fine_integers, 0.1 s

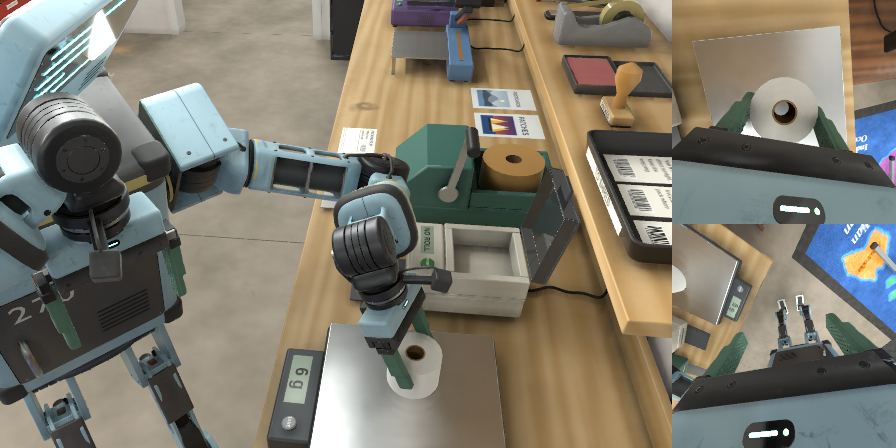R 365 11 1287, 0 0 -100, 0 -100 0, 110. L 485 354 1048, 39 18 -91, 42 -91 0, 78. Camera 853 -75 1753, -62 48 -63, 62 79 -1
36547,1146,128711,-31416,-6,-7,11000,48541,35402,104759,-29108,-6376,-6492,7833

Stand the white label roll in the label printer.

36528,1153,128693,-31415,-6,-5,11000,47223,38713,107759,-28880,-6990,-6441,6893
